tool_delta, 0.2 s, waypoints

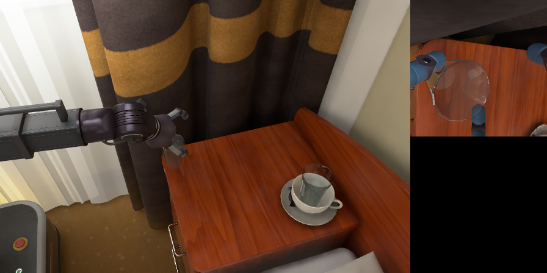R -83 735 657, 32 79 52, 94 -31 -12, 90, tips 0 -47 148, 55 31 147, -43 25 148. Camera 1384, 0 75 67, 100 0 0

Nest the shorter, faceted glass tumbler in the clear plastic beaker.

R500500500500500500481t500503499i500500500m509495500
